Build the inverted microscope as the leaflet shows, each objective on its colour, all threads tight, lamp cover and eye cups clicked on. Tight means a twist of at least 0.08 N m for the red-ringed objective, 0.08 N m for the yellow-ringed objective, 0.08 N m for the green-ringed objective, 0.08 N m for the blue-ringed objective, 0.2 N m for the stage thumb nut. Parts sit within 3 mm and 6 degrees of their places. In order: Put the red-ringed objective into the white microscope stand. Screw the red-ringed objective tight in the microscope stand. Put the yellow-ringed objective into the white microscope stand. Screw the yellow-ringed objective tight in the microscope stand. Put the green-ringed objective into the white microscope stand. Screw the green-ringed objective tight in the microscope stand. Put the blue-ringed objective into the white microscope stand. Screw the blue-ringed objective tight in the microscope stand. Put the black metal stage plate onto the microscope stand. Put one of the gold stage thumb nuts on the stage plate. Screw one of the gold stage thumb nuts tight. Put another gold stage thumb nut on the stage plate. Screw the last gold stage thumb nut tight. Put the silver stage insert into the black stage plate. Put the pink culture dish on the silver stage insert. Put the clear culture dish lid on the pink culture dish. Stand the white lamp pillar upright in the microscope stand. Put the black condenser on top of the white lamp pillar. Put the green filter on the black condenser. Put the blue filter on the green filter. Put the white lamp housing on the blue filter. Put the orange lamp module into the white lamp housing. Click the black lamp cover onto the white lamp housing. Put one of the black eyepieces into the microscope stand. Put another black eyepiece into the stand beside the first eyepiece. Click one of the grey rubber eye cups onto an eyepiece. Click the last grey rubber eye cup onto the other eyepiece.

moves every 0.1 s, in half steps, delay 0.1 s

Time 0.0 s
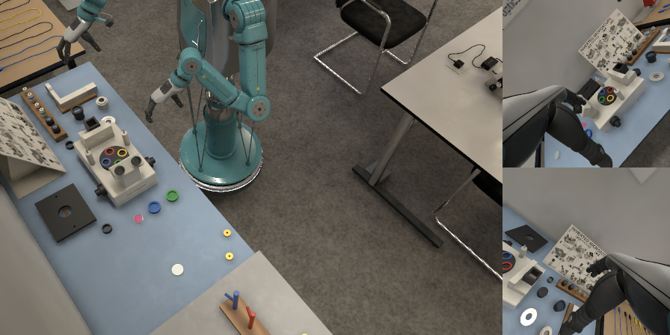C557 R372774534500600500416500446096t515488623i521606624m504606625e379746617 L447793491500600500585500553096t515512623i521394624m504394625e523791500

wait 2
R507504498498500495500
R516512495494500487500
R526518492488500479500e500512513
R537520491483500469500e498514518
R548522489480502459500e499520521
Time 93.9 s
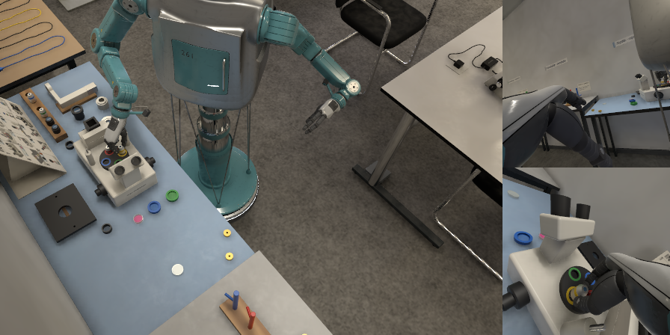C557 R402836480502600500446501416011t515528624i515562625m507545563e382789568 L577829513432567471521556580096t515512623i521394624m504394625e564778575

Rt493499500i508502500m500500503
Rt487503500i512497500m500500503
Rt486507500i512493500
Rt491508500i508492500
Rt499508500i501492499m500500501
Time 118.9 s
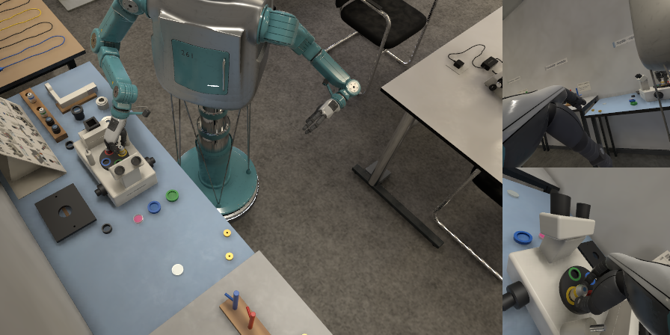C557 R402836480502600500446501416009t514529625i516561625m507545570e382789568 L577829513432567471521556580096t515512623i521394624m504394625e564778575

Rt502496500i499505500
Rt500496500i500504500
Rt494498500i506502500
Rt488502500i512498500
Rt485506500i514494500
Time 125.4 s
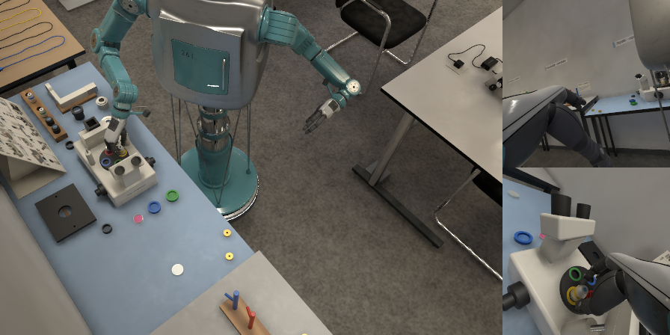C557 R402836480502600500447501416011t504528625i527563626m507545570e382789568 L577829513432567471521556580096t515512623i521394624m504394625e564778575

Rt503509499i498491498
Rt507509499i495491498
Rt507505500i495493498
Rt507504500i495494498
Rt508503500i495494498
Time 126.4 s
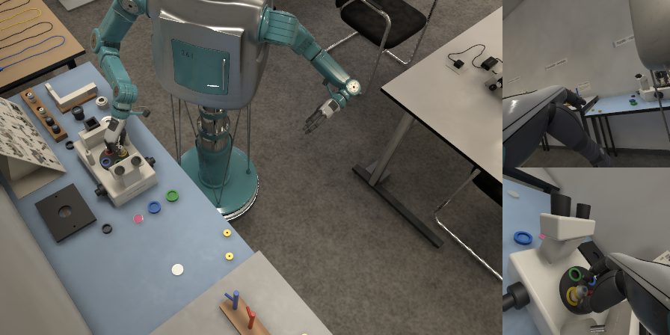C557 R402836480502600500446501416008t509530625i521561626m507545570e382789568 L577829513432567471521556580096t515512623i521394624m504394625e564778574

Rt508508498
Rt504500500i498500500
Rt503497500i499503500
Rt502496500i499504500
Rt498497499i502503499
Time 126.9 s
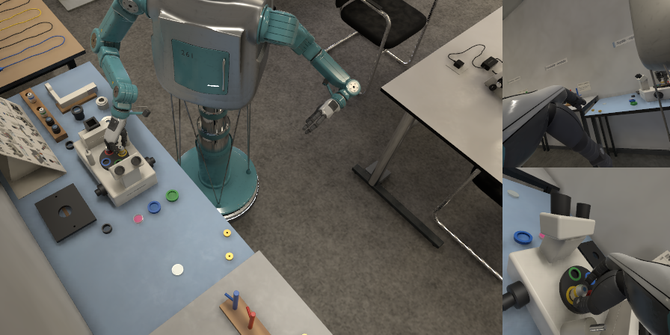C557 R402836480502600500447501415013t515526625i515564626m507545570e382789568 L577829513432567471521556580096t515512623i521394624m504394625e564778575

Rt491500500i508500500
Rt485504500i513496500
Rt485507500i513493500
Rt492508499i507493499
Rt500509500i500492499
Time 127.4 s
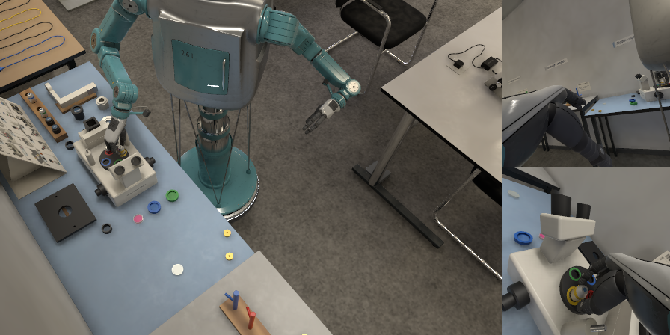C557 R402836480502600500446501416009t501529625i529561626m507545570e382789568 L577829513432567471521556580096t515512623i521394624m504394625e564778575

Rt506510499i495491498
Rt507509500i494491498
Rt507504500i495494498
Rt508503500
Rt509503499i496495497
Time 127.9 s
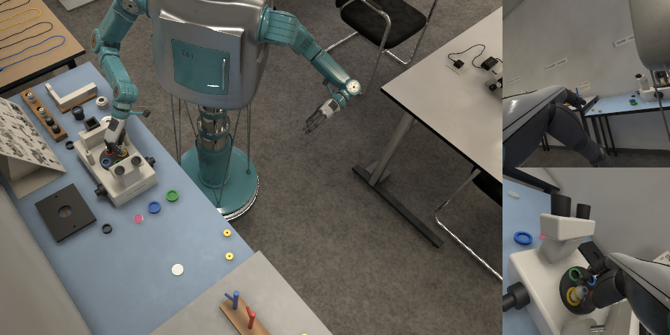C557 R402836480502600499446501416001t503535625i527558626m507545570e382789568 L577829513432567471521556580096t515512623i521394624m504394625e564778575

Rt509503499i494494498
Rt510504498i494494497
Rt510505498i493494497
Rt510506498i494493497
Rt509507498
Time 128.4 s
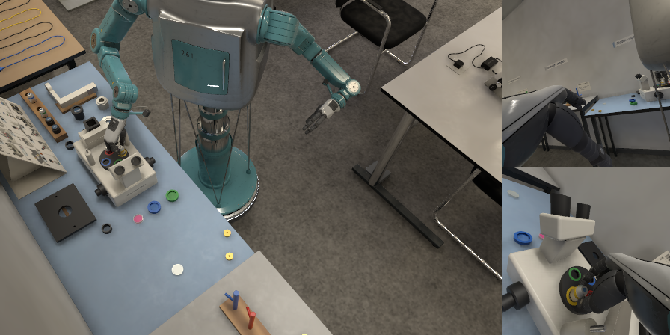C557 R402836480502600500446501416008t510530625i519561626m507545570e382789568 L577829513432567471521556580096t515512623i521394624m504394625e564778574

Rt508508498
Rt504498500i499502500
Rt503496500i499504500
Rt500496500i500504500
Rt494498500i506502500
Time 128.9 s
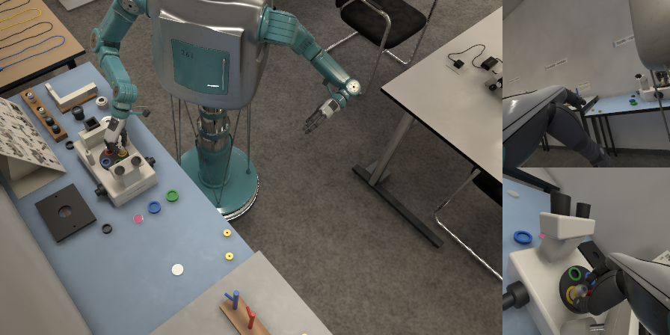C557 R402836480502600500447501415013t516526625i515564626m507545570e382789568 L577829513432567471521556580096t515512623i521394624m504394625e564778575

Rt488503500i512498500
Rt485507500i514494500
Rt489508500i510492500
Rt497508499i503492499
Rt504509499i497491498
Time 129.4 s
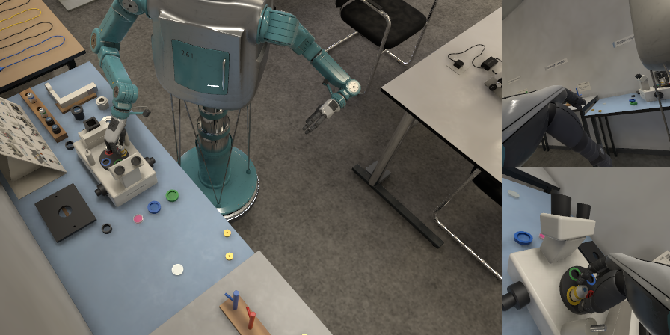C557 R402836480502600500446501416006t500530625i530559626m507545570e382789568 L577829513432567471521556580096t515512623i521394624m504394625e564778575

Rt507509499i494491498
Rt507505500i495493498
Rt507504500i495494498
R499502502t507503500i495495498
Rt508503499i494495497
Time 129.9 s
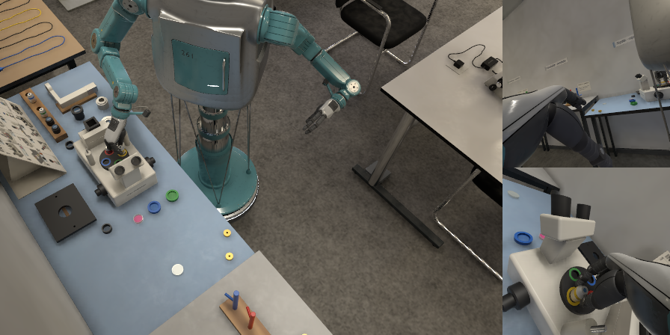C557 R402836480502600499447501416002t503534625i527557626m507545570e382789568 L577829513432567471521556580096t515512623i521394624m504394625e564778575

Rt510504498i494495497
Rt511504498i494494497
Rt510506498i494493497
R500500500t509507499i495492498
Rt508508498i497492498
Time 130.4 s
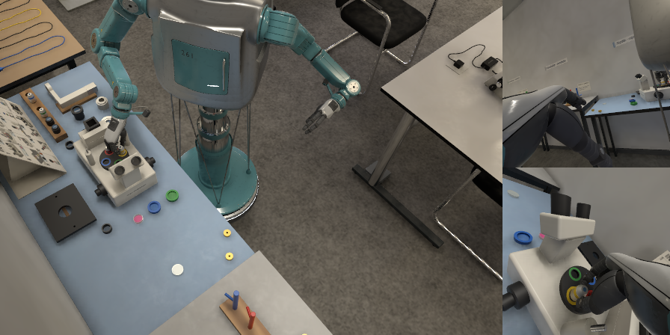C557 R402836480502600500446501416009t511529625i518561626m507545570e382789568 L577829513432567471521556580096t515512623i521394624m504394625e564778574

Rt504499500i498501500
Rt503497500i499504500
Rt501496500
Rt497498500i503503500
Rt489501500i509499500
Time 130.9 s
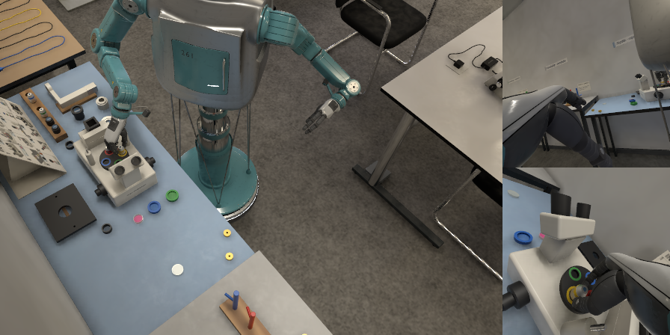C557 R402836480502600500447501415014t516525625i515565626m507545570e382789568 L577829513432567471521556580096t515512623i521394624m504394625e564778575

Rt485505500i513495500
Rt486507500i512493500
Rt494508499i506493499
Rt502509499i499492498
Rt507510499i495491498
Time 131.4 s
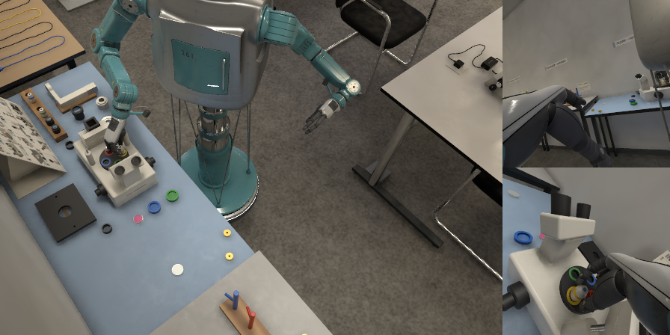C557 R402836480502600500446501416004t500532625i530559626m507545570e382789568 L577829513432567471521556580096t515512623i521394624m504394625e564778575

Rt508505500
hold
Rt507503500i495494498
Rt508503499i494494497
Rt509503499i493495497
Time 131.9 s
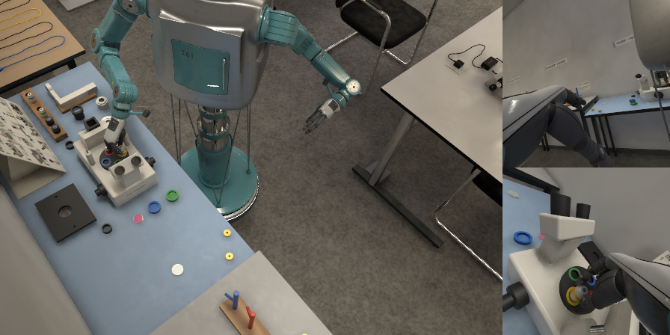C557 R402836480502600499446501416002t504534625i527558626m507545570e382789568 L577829513432567471521556580096t515512623i521394624m504394625e564778575

Rt510504498i493494497
Rt511505498i494494497
Rt510507498i495493497
Rt508508498i497492498
Rt505500500i498500500
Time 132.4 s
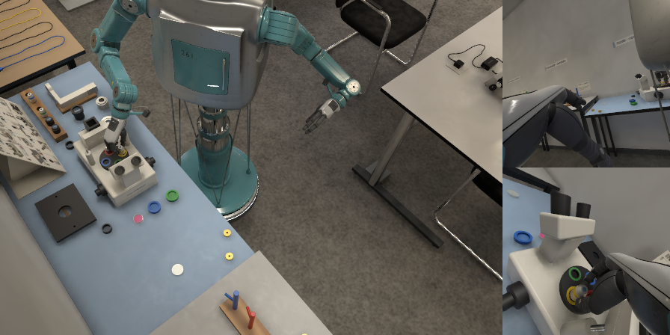C557 R402837480502600500446501416009t513529625i517562625m507545570e382789568 L577829513432567471521556580096t515512623i521394624m504394625e564778575

Rt503498500i499502500
Rt502496500i499504500
Rt499497500i501503500
Rt493499500i507501500
Rt487503500i513497500
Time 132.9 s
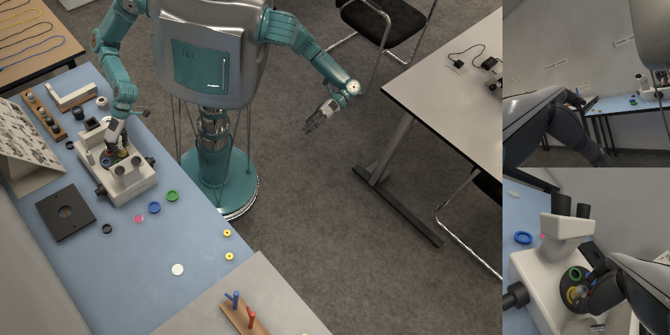C557 R402836480502600500447501415015t515525625i516565626m507545570e382789568 L577829513432567471521556580096t515512623i521394624m504394625e564778575

Rt485507500i514494500
Rt490508499i509493499
Rt498509499i501492499
Rt505509499i496491498
Rt507509499i494491498
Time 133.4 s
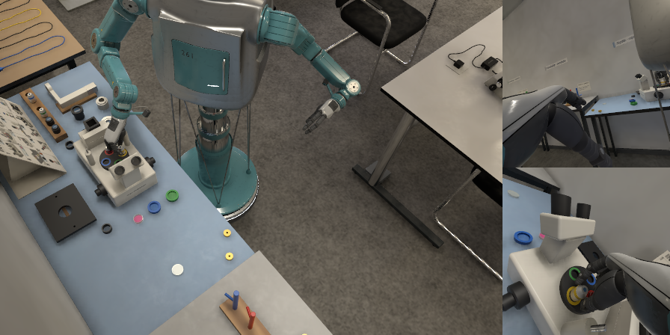C557 R402836480502600500446501416002t501534624i530558625m507545570e382789568 L577829513432567471521556580096t515512623i521394624m504394625e564778575

Rt507504500i495493498
Rt507503500i495494498
Rt508503500i495494498
Rt509503499i495495497
Rt510504498i494495497
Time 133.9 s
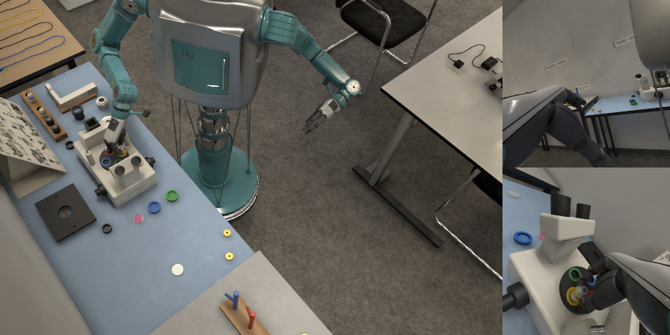C557 R402836480502600499446501416003t504533625i525559626m507545570e382789568 L577829513432567471521556580096t515512623i521394624m504394625e564778574

Rt511505498i494494497
Rt511506498i494493497
Ri495492498
Rt508508498
Rt504499500i498501500
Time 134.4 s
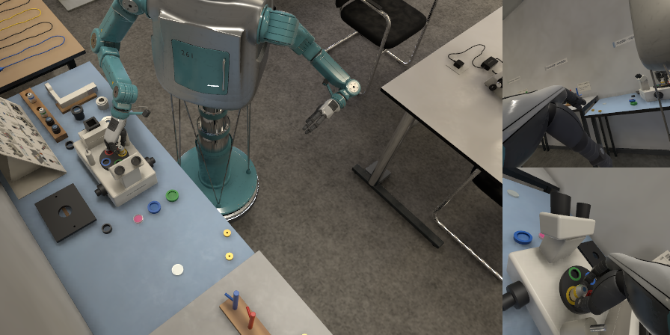C557 R401836480502600500446501416009t513529625i516562626m507545570e382789568 L577829513432567471521556580096t515512623i521394624m504394625e564778575

Rt503496500i500504500
Rt501496500
Rt496498500i505503500
Rt488502500i510499500
Rt485506500i514495500
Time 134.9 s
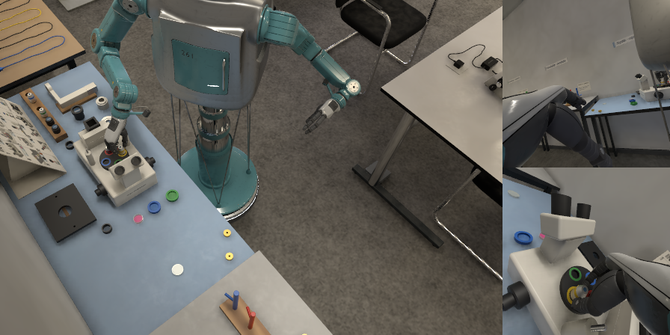C557 R402836480502600500447501415015t515525625i516565626m507545570e382789568 L577829513432567471521556580096t515512623i521394624m504394625e564778575

Rt488508500i511492500
Rt496508500i505492499
Rt503509499i498491498
Rt507509499i495491498
Rt507505499i494493498
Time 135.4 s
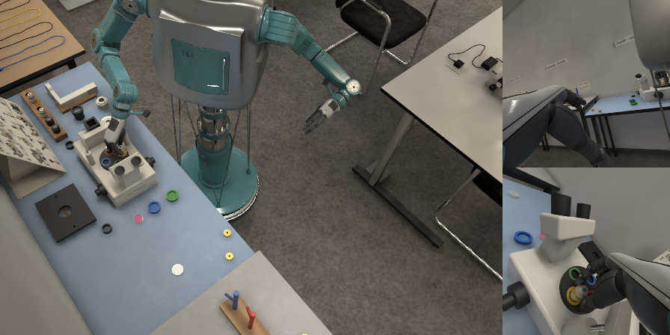C557 R402836480502600499446501416001t502535625i530557625m507545570e382789568 L577829513432567471521556580096t515512623i521394624m504394625e564778575

Ri495494498
Rt507502500i495495498
Rt508503499i495495497
Rt509503499i494495497
Rt510504498i494494497
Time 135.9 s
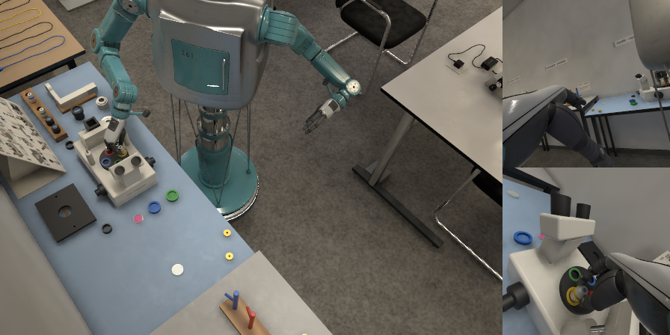C557 R402836480502600499446501416004t506533625i525559626m507545570e382789568 L577829513432567471521556580096t515512623i521394624m504394625e564778575

Rt510505498i494493497
Rt510507498i495493497
Ri496492498
Rt504500500i497500500
Rt503497500i498503500
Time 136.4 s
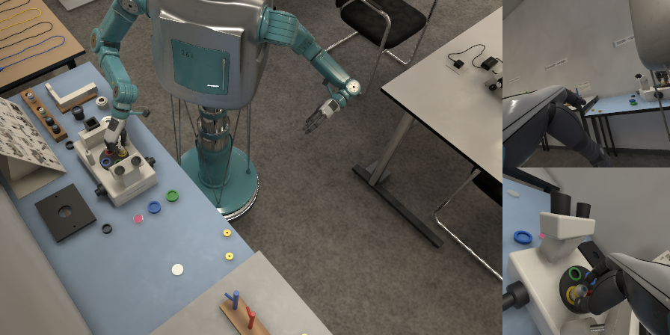C557 R402837480502600500446501416010t514528625i516562626m507545570e382789568 L577829513432567471521556580096t515512623i521394624m504394625e564778575

Rt502496500i499504500
Rt498497500i502503500
Rt491500500i508501500
Rt486504500i514496500
Rt486507500i514493500
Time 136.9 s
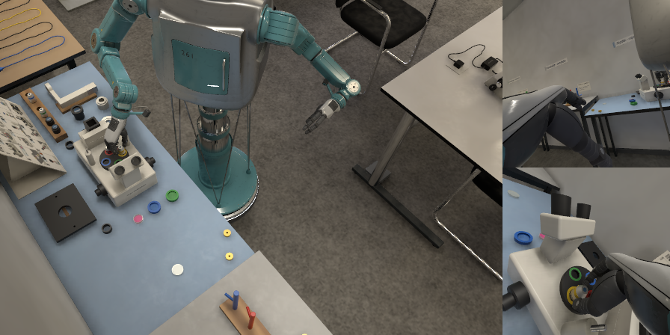C557 R402836480502600500447501416015t510525625i520565626m507545570e382789568 L577829513432567471521556580096t515512623i521394624m504394625e564778575

Rt492508499i507492499
Rt500509500i500492499
Rt506510499i495491498
Rt507508500i494491498
Rt507504500i495493498
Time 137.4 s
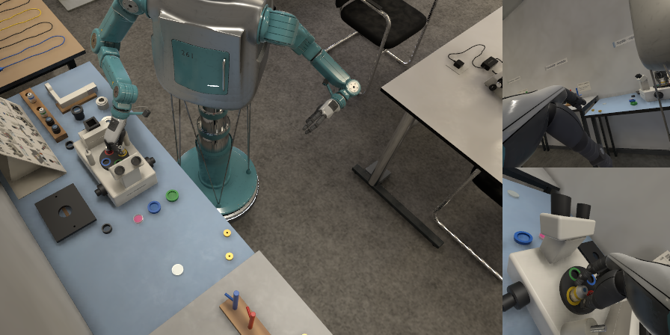C557 R402836480502600499446501416001t502535625i529557626m507545570e382789568 L577829513432567471521556580096t515512623i521394624m504394625e564778575

Rt507503500i495494498
Rt508503499i495494497
Rt509503499i494495497
Rt510504498i494494497
Rt511505498i494494497
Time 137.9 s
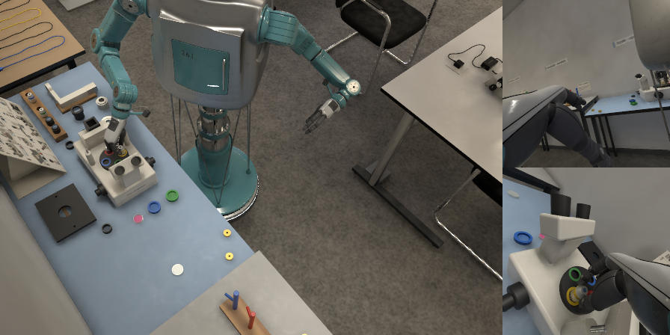C557 R402836480502600499446501416006t506531625i524560626m507545570e382789568 L577829513432567471521556580096t515512623i521394624m504394625e564778574

Rt510506498i494493497
Rt509508498
Ri498492498
Rt503499500i499502500
Rt502496500i499505500
